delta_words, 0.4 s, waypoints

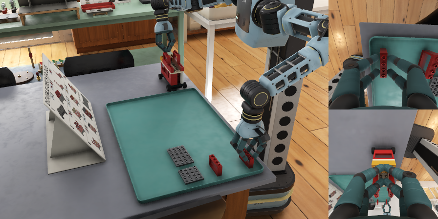R -8 602 1539, 11 94 -32, 95 -1 31, 0, tips 19 -3 131, 19 7 131, -19 7 131, -19 -4 131. L 251 704 863, 0 100 0, -94 0 -33, 17, tips 18 17 131, 19 -17 131, -19 -15 131, -19 16 131. Base. Camera 1510, -2 52 85, 100 3 0

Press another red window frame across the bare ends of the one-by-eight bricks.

R right 0t500512494i500481489m500481490r500519489 L right 0 close 17t500497500i500505500m500505498r500496499 B500500500
